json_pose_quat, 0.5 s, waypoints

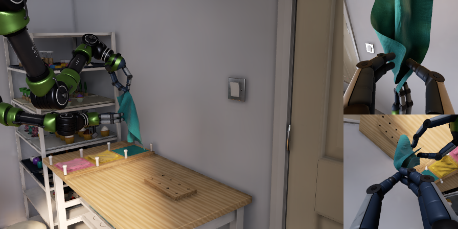R 590 -9 1187, 32 -16 -93, -63 70 -34, 0, tips 0 -6 146, 12 5 147, -12 5 148. L 552 -9 1068, 94 -35 1, 35 94 0, 22, tips 0 20 145, 12 -20 146, -12 -19 146. Base. Camera -136 -1302 1383, 59 78 -21, 80 -61 -3
{"right": {"position": [0.590, -0.009, 1.187], "rotation": [0.121, -0.361, 0.914, -0.137], "gripper": 0.000, "thumb": [0.000, -0.006, 0.146], "index": [0.012, 0.005, 0.147], "middle": [-0.012, 0.005, 0.148]}, "left": {"position": [0.552, -0.009, 1.068], "rotation": [0.698, 0.125, 0.694, -0.126], "gripper": 0.022, "thumb": [0.000, 0.020, 0.145], "index": [0.012, -0.020, 0.146], "middle": [-0.012, -0.019, 0.146]}, "base": [0.000, 0.000, 0.000]}

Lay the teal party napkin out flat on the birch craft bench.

{"right": {"position": [0.590, -0.008, 1.187], "thumb": [0.000, 0.011, 0.138], "index": [0.012, -0.007, 0.141], "middle": [-0.012, -0.010, 0.141]}, "left": {"rotation": [0.698, 0.124, 0.694, -0.122], "gripper": 0.016, "thumb": [0.000, 0.017, 0.146], "index": [0.012, -0.016, 0.147], "middle": [-0.012, -0.016, 0.147]}}
